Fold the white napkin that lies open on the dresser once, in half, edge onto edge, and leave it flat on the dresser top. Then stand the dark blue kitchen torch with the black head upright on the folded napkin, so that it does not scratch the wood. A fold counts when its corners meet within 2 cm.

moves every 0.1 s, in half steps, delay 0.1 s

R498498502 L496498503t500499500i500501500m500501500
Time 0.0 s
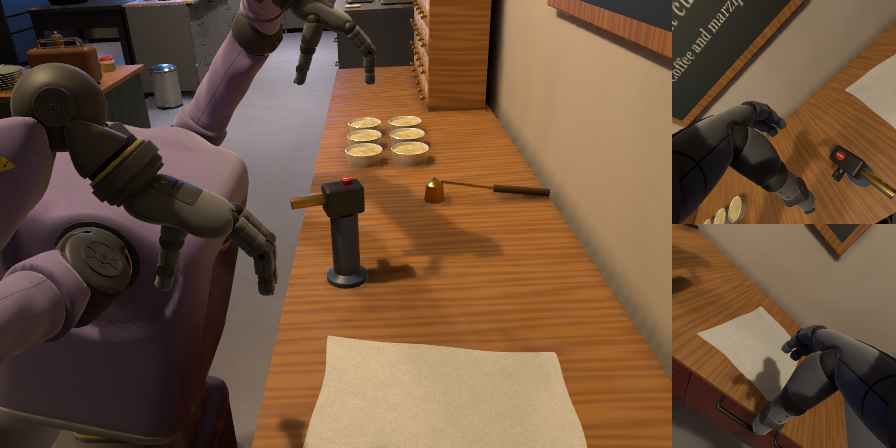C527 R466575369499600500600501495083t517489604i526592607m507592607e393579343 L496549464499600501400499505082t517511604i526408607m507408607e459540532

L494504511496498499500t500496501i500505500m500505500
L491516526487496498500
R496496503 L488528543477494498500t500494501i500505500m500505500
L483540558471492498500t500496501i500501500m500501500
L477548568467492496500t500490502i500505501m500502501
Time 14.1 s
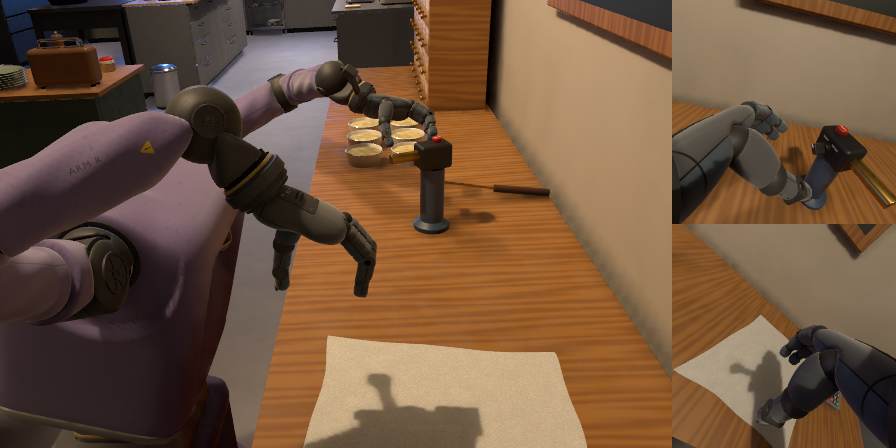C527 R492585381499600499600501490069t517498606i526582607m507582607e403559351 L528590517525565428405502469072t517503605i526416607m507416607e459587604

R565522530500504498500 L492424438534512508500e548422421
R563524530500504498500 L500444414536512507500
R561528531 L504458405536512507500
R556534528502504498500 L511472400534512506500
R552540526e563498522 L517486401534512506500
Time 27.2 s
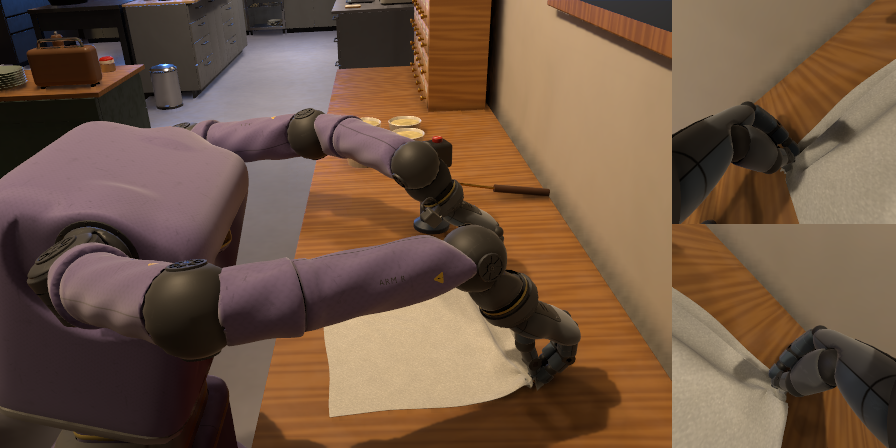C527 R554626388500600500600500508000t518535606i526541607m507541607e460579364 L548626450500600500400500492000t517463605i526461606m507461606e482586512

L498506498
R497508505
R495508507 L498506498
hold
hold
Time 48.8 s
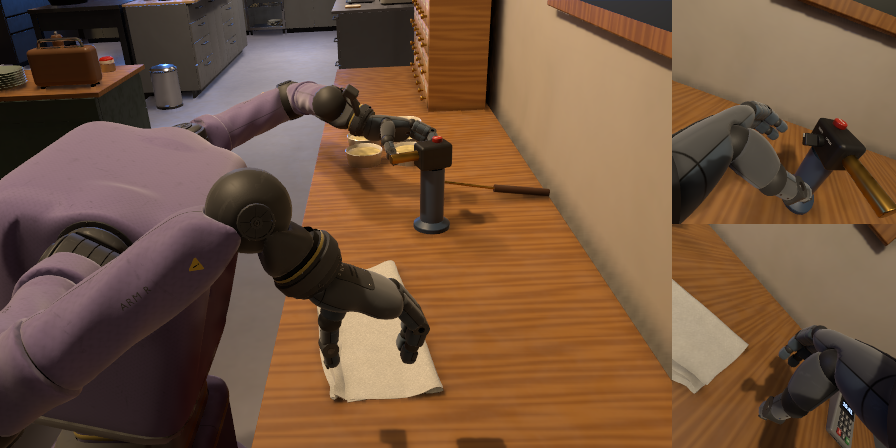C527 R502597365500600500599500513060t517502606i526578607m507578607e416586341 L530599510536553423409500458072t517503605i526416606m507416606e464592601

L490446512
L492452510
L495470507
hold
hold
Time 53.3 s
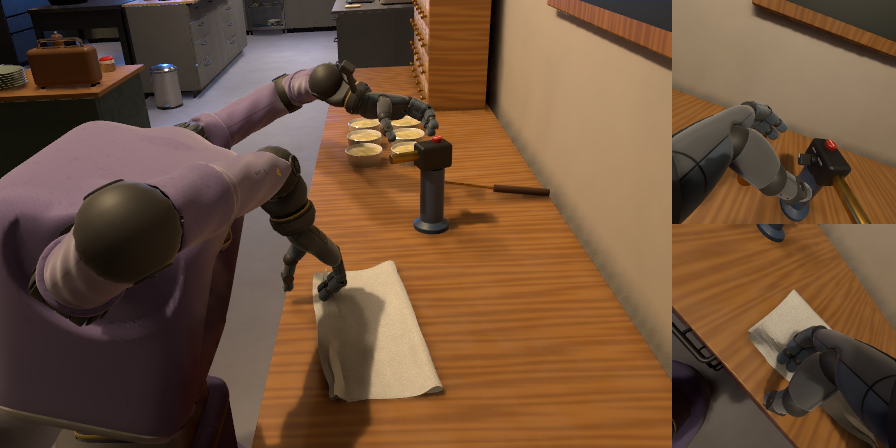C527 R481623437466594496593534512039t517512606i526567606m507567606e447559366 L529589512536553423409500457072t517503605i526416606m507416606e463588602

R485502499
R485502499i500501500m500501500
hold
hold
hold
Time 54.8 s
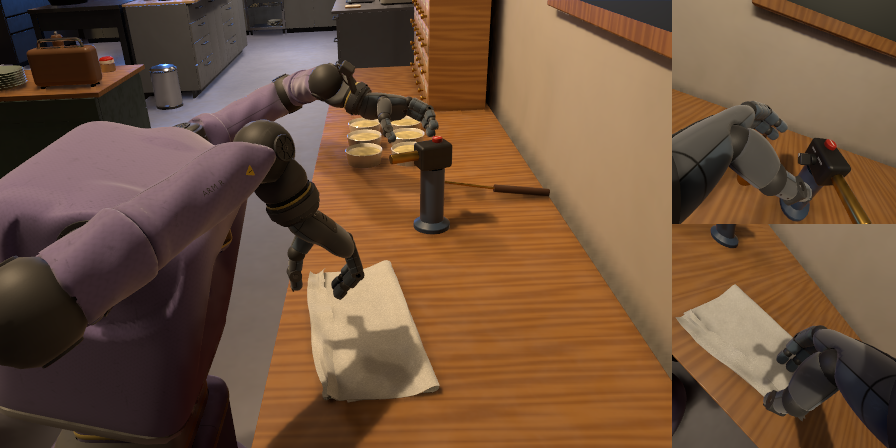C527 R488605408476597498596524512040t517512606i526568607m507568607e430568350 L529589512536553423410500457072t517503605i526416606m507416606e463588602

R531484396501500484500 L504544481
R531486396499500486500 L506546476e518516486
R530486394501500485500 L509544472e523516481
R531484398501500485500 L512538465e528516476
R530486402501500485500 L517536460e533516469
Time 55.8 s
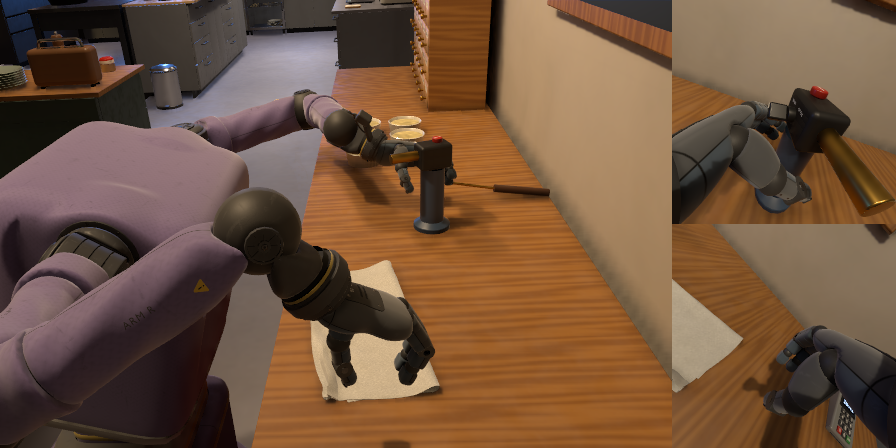C527 R504600360499600501599501513040t517512606i526568607m507568607e416587340 L535608496536553423409500458072t517503605i526416606m507416606e474596591

hold
R498496502
Lt500494500i500506500m500506500
hold
Lt500494500i500506500m500506500
Lt500494500i500505500m500505500
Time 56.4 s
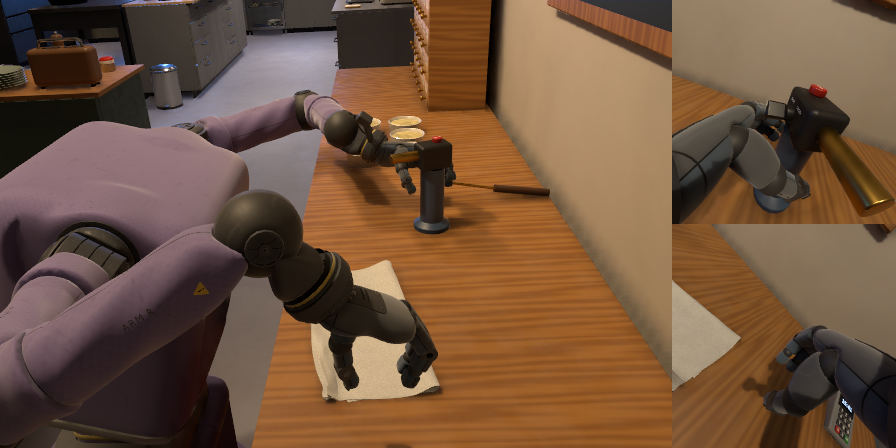C527 R504600360500600500599500513040t517512606i526568607m507568607e416587340 L535608496536553423409500458063t517499605i526420606m507420606e474596591

Lt500494500i500505500m500505500
Lt500494500i500505500m500505500
Lt500495500i500505500m500505500
Lt500495500i500505500m500505500
Lt500496500i500505500m500505500
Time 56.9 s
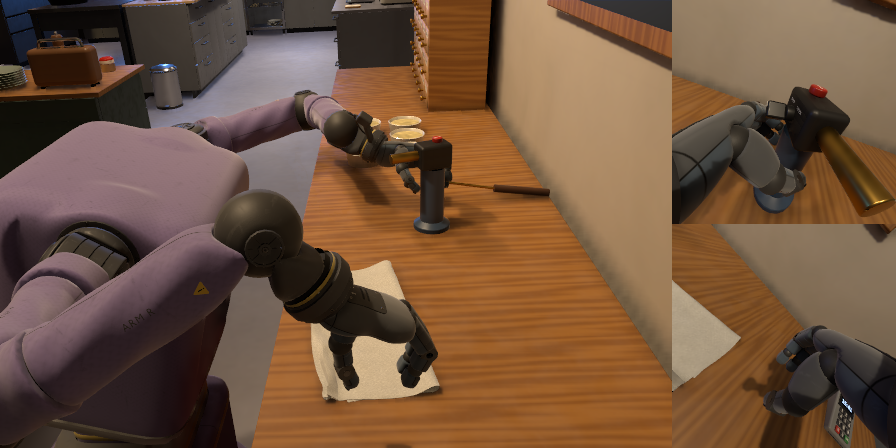C527 R504600360499600500599500513040t517512606i526568607m507568607e416587340 L535608496536553423409500458048t517491605i526427606m507427606e474596591

Lt500496500i500505500m500505500
Lt500501500i500505500m500505500
Li500499500m500505500
Li500499500m500505500
Lm500505500
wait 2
Lm500505500
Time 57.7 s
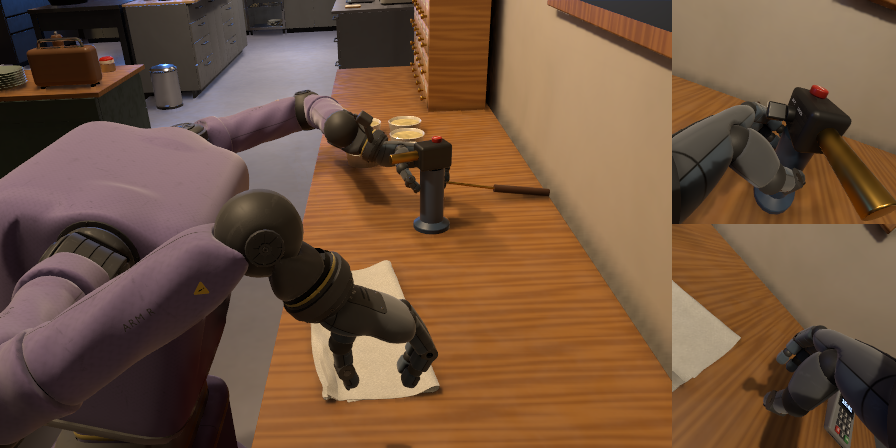C527 R504600360499600500599500513040t517512606i526568607m507568607e416587340 L535608497536553423409500457040t517489606i526434607m507434607e474596591

Lt500493500i500505499m500503499
Lt501486499i500509498m500505499
Lt501481497i500513496m500507498
hold
Lt501482497i500514497m500508499
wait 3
L498478498
L495456493
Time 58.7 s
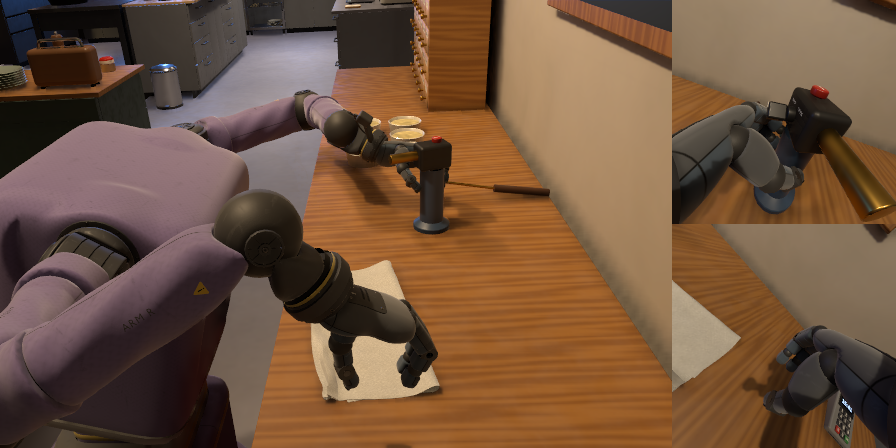C527 R504600360499600500599500513040t517512606i526568607m507568607e416587340 L535608496536553423409500457037t516488606i526435607m507435607e474596591

L484440472498502498500e512468477
L474442450498506498500t505482497m500507498e519464464
L465462427500510498500e528474448
L460482412500510500500e534482434
L457494406500510500500e535490428
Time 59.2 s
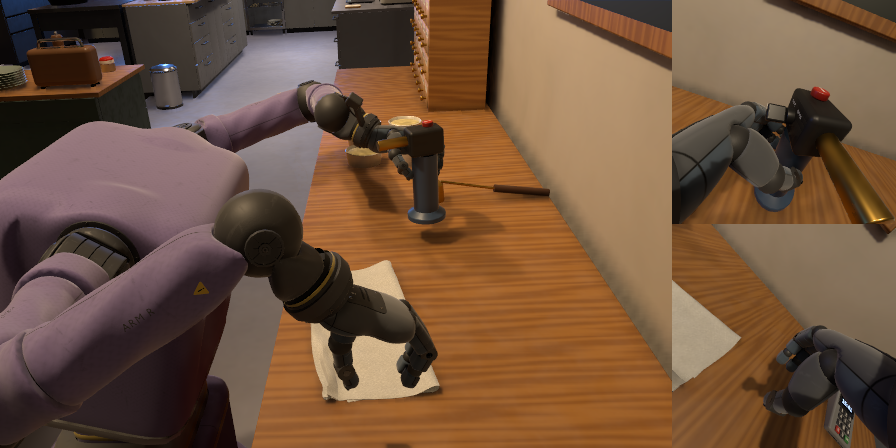C527 R504600360499600500599501513040t517512606i526568607m507568607e416587340 L530597483532553422407500462037t515488606i526435607m507435607e478589583

L457494406500510500500e532492424
L458496410500510500500e528496423
L458496408498512498500e521490420
L458498408498512500500t506481497
L458496408500512500500
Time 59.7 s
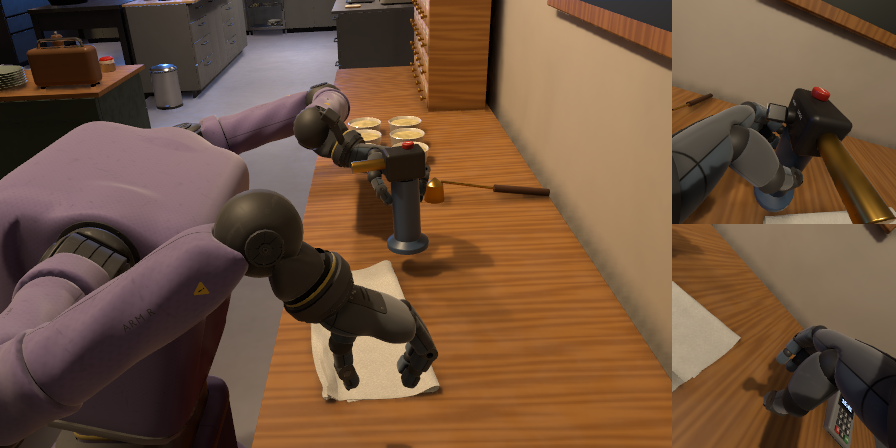C527 R504600360500600500599500513040t517512606i526568607m507568607e416587340 L519597458524553419404500471037t515488606i526435607m507435607e486586563

L458496408500510500500e510496415
L458496408500510500500e503494414
L458498412500510500500e498496419
L460500418498510498500e495500423
L466512429498508498500e495508434
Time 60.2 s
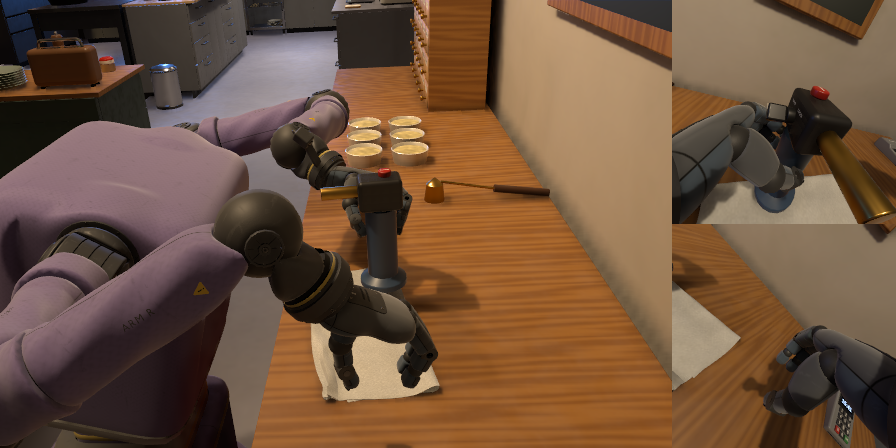C527 R504600360500600500599500513040t517512606i526568607m507568607e416587340 L508597432516553417402500481037t516488606i526435607m507435607e488584540

L475522448500504500500
L484528469
L489528488
L496516499
hold
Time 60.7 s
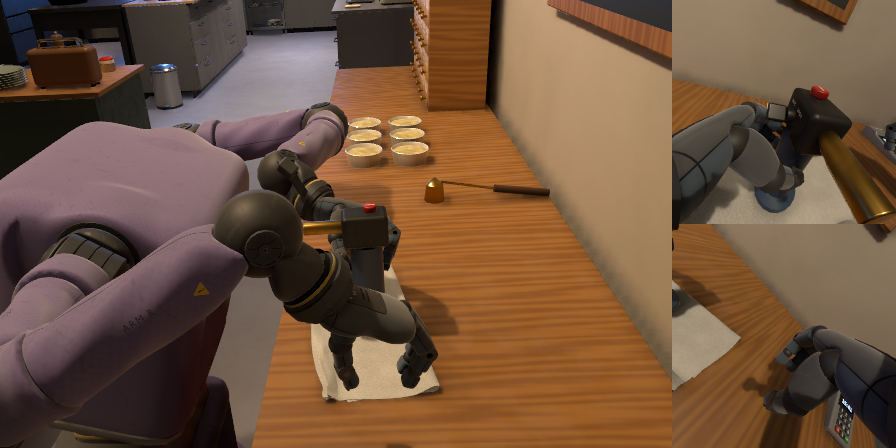C527 R504600360499600500599500513040t517512606i526568607m507568607e416587340 L503604422514553416401500484037t516488606i526435607m507435607e487587528

L498496502
hold
hold
L496500503
L496506503
L498508502
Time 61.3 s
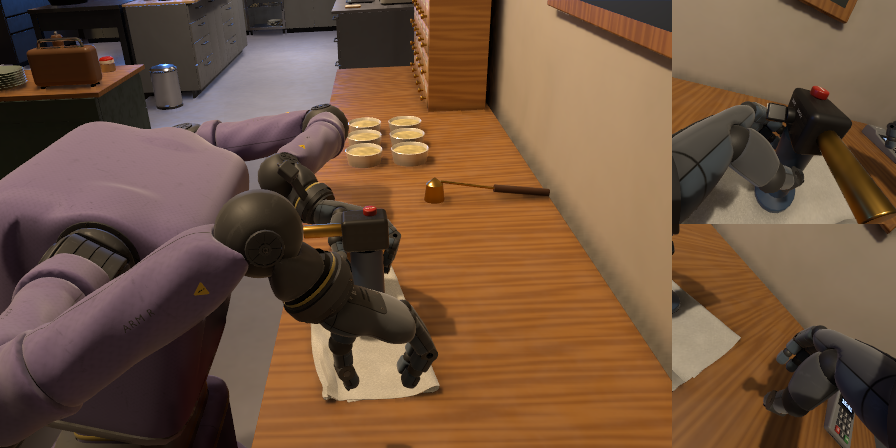C527 R504600360500600500599500513040t517512606i526568607m507568607e416587340 L503605421514553416401500484037t516488606i526435607m507435607e487588527

L498508502
L498506502
L496506503
L496508503
L496510503e500504502
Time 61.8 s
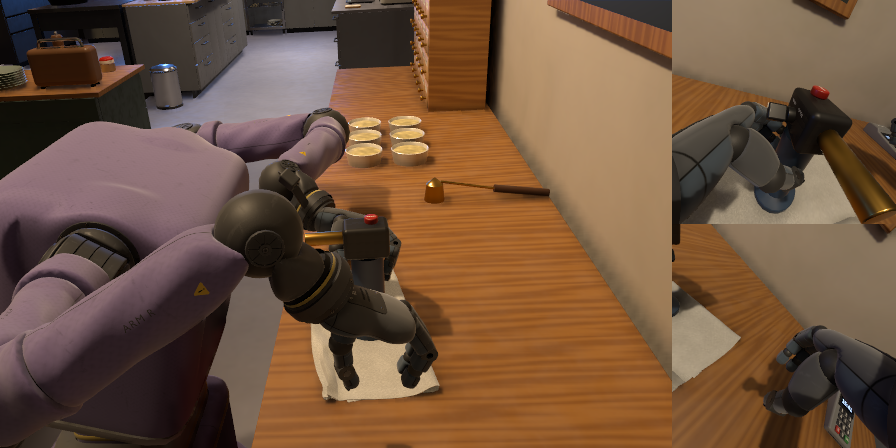C527 R504600360499600500599500513040t517512606i526568607m507568607e416587340 L503608421514553416401500484037t517488606i526435607m507435607e488590527

L498494502e500502500
Le500500500
hold
hold
hold
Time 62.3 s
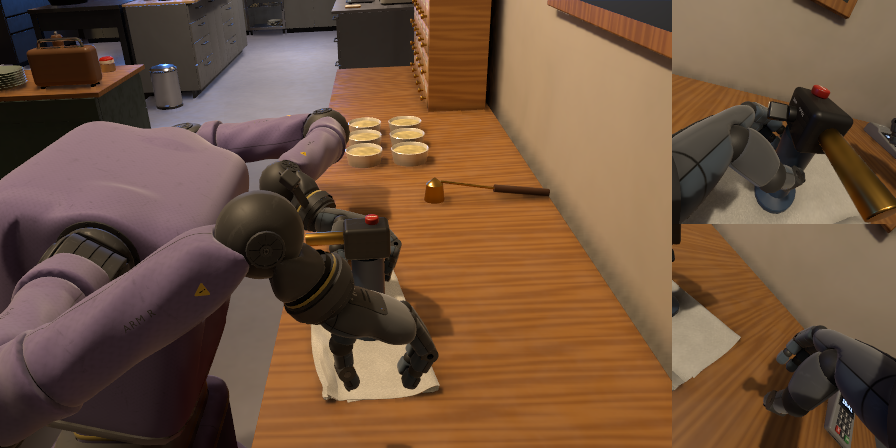C527 R504600360499600500599501513040t517512606i526568607m507568607e416587340 L504608421514553416401500484037t518488606i526435607m507435607e488590527

hold
L496496503t502489499i500507498m500504499
Lt500499500i500501500m500501500
Lt500502500i500498500m500498500
Lt500504500i500496500m500496500
L498498502t500508500i500490500m500491500
Lt500515500i500480499m500483500
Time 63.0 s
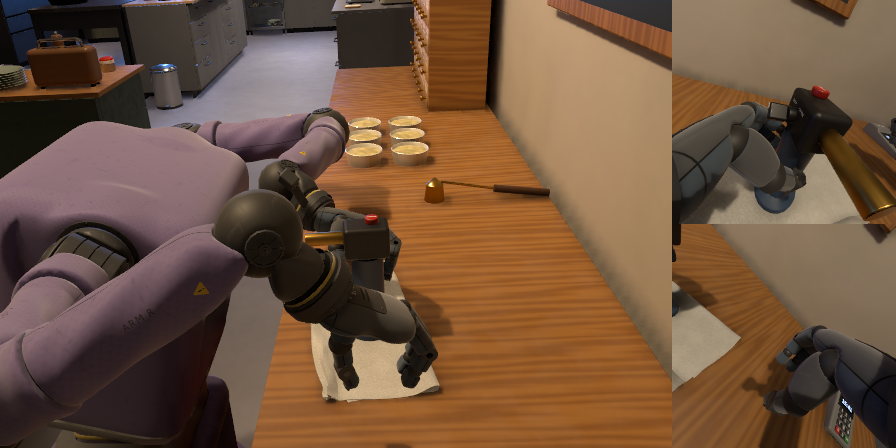C527 R504600360500600500599500513040t517512606i526568607m507568607e416587340 L503608421514553416401500484044t517491606i526431607m507431607e488590527

Lt500512499i500485499
Lt500506499i500492499
Lm500498500
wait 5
L495492507
L494484520
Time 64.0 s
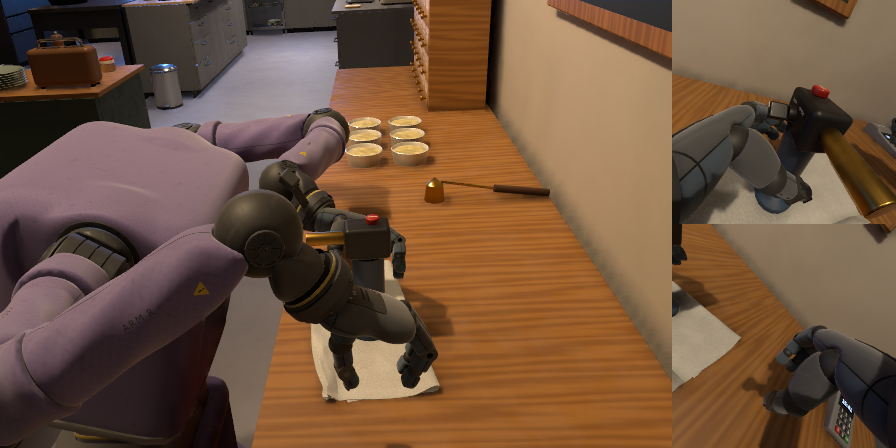C527 R504600360499600500599500513040t517512606i526568607m507568607e416587340 L504608421514553416401500484072t517504605i526416607m507416607e488590527

L493476536
L490466553
L488458563e503476558
L487450570
L487448570
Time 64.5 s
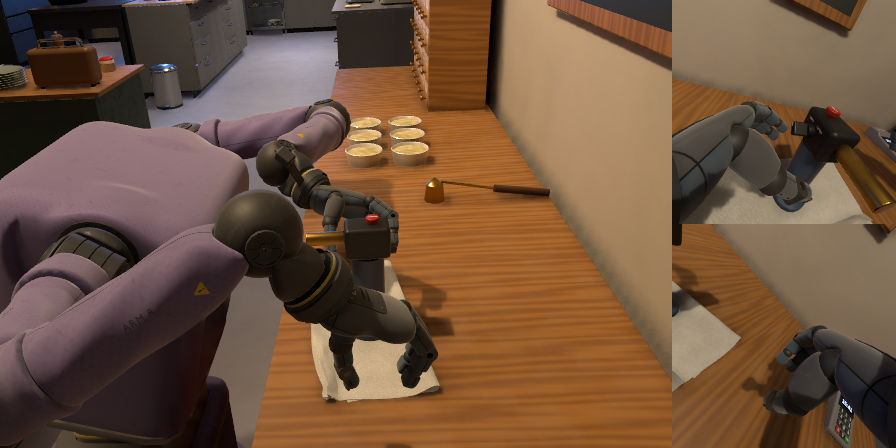C527 R504600360499600500599501513040t517512606i526568607m507568607e416587340 L502601432514553416401500484072t517504605i526416607m507416607e489586537

L487448560
L489454549
L491460538e493480536
L493470526e495486525
L496482513e498496513
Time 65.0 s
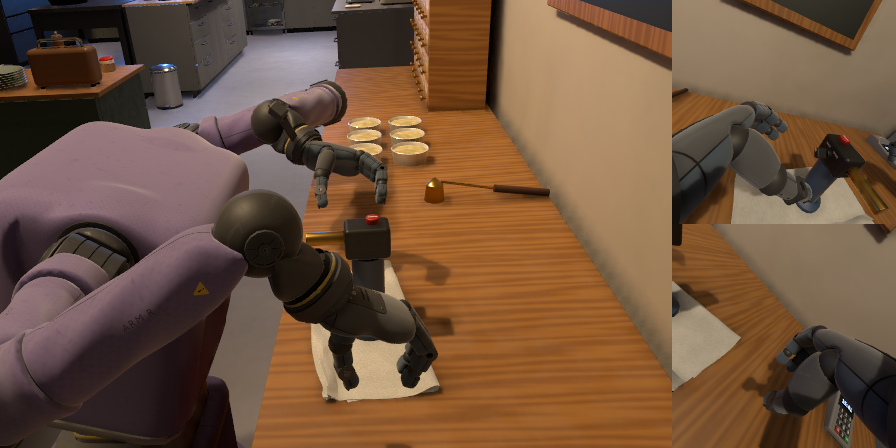C527 R504600360499600500599500513040t517512606i526568607m507568607e416587340 L499589446514553416401500483072t517504605i526416607m507416607e487580550

Le499498506
hold
hold
hold
hold
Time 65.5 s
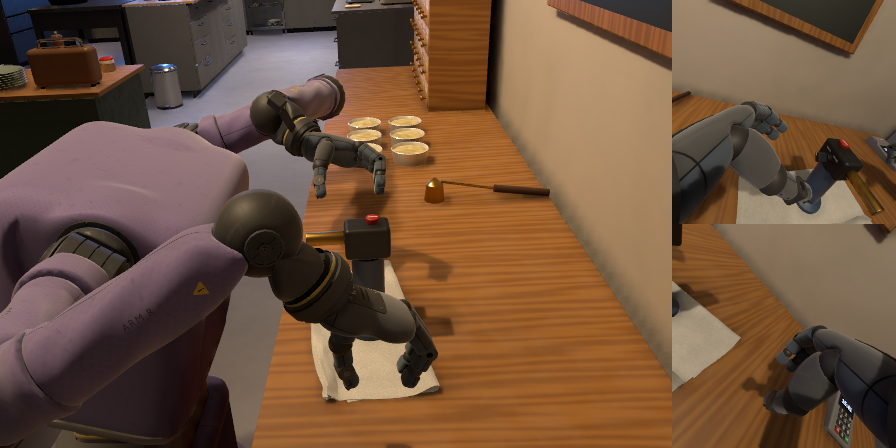C527 R504600360500600500599500513040t517512606i526568607m507568607e416587340 L499587448514553416401500484072t517504605i526416607m507416607e486579552

hold
L496498503
hold
hold
hold
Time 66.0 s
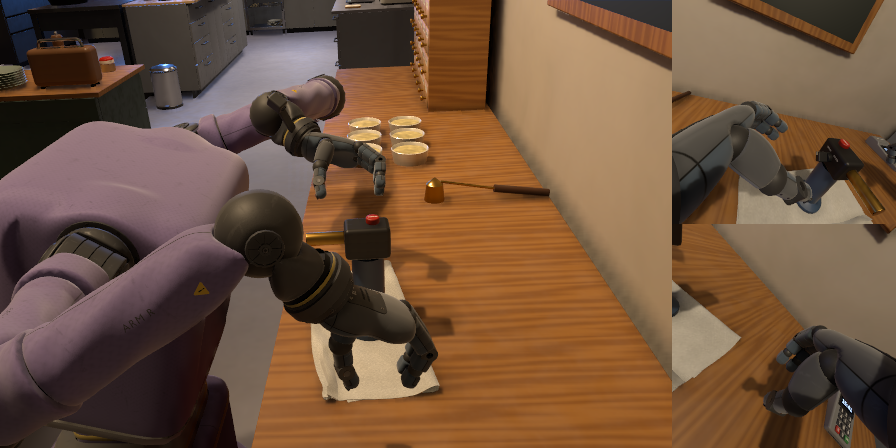C527 R504600360499600500599501513040t517512606i526568607m507568607e416587340 L499588448514553416401500484072t517504605i526416607m507416607e486579552

hold
hold
hold
hold
hold
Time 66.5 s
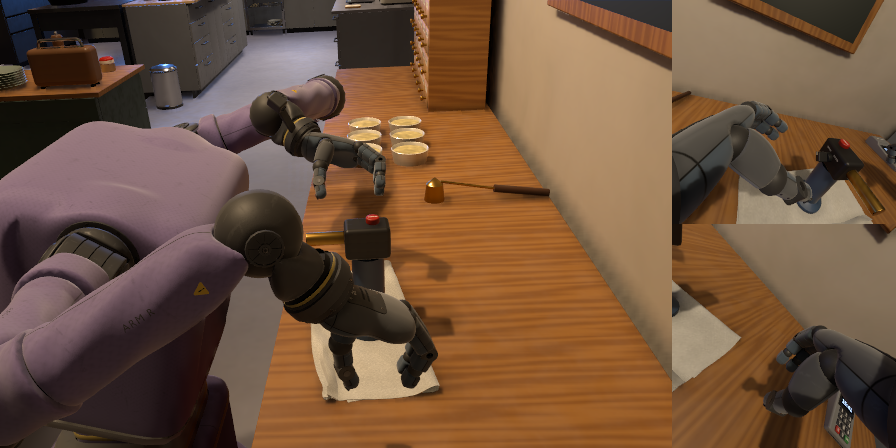C527 R504600360499600500599501513040t517512606i526568607m507568607e416587340 L499588448514553416401500484072t517504605i526416607m507416607e486579552

done
